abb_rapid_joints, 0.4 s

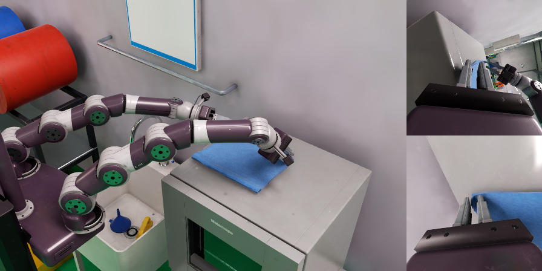R joints 46 50 -2 44 -152 -56 46, 577 -608 1457, 66 -13 -74, -73 15 -67, 18. L joints -38 68 -7 41 95 28 138, 609 -366 1451, 40 -90 -16, -42 -34 84, 17. Torso joints 990. Camera -392 -1087 2308, 61 53 -59, 65 -76 -1
T_ROB_R: MoveAbsJ [46.5,49.9,-2.3,43.7,-152.2,-55.5,46.1], vmax, fine, tool0;
T_ROB_R: g_MoveTo 18.4;
T_ROB_L: MoveAbsJ [-37.6,68.2,-6.6,41.3,94.7,27.9,138.2], vmax, fine, tool0;
T_ROB_L: g_MoveTo 17.4;
Set_torso [989.7];

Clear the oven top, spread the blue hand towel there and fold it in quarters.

T_ROB_R: MoveAbsJ [46.0,51.1,-2.6,42.4,-151.3,-54.8,46.3], vmax, fine, tool0;
T_ROB_L: MoveAbsJ [-37.0,65.6,-4.9,44.1,97.8,28.7,134.6], vmax, fine, tool0;
